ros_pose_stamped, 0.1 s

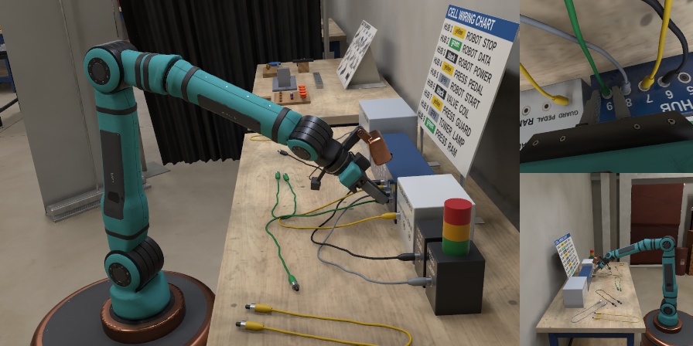R 775 -161 62, 71 7 -70, -9 100 1, 22. Base. Camera 674 -1350 608, -14 92 -37, 99 12 -8
pose: {position: {x: 0.7751, y: -0.1609, z: 0.0620}, orientation: {x: -0.042, y: 0.921, z: 0.021, w: 0.387}}
gripper: {position: 0.0223}
base: {forward: 0.0000, left: 0.0000, turn_left: 0.000}

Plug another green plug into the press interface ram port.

pose: {position: {x: 0.7621, y: -0.1638, z: 0.0778}, orientation: {x: -0.037, y: 0.921, z: 0.017, w: 0.387}}
